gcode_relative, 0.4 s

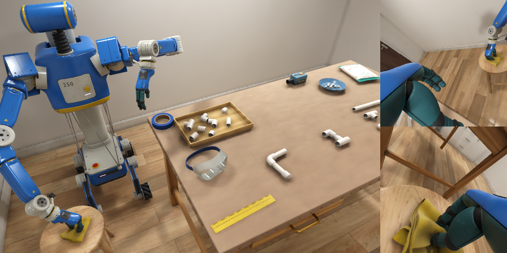R 628 -184 479, 0 0 -100, 50 87 0, 9, tips 13 27 126, 22 50 125, 4 51 127. L 490 261 964, 0 0 -100, -84 54 0, 75, tips 15 -2 124, 21 -92 125, 4 -92 125. Base. Camera 1430 64 1571, -71 31 -63, 43 90 -4

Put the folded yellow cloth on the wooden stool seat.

T1 G91 G1 X0.5 Y0.1 Z1.7 A0.0 B0.0 C0.0 S11.9
T1 M100 (thumb) -1.2 -22.9 4.3
T1 M100 (index) 1.6 29.0 6.6
T1 M100 (middle) -0.6 22.9 4.9
T2 G91 G1 X0.0 Y0.0 Z0.0 A0.0 B0.0 C0.0 S75.1
